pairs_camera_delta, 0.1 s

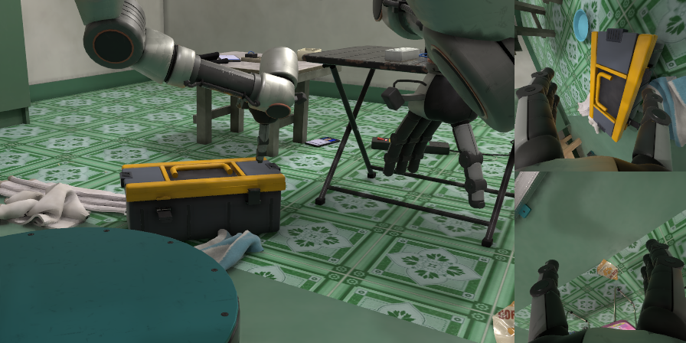R 247 10 785, -2 95 30, -43 -28 86, 126, tips 0 -75 145, 23 74 147, 0 74 147, -23 74 147. L -6 -102 1353, -22 45 87, 18 89 -42, 126, tips 0 76 145, 23 -74 147, 0 -74 147, -23 -74 147. Camera 589, 2 -95 -30

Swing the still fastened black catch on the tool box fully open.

R: position x=+0 y=+19 z=+6 | L: position x=+0 y=+18 z=+6
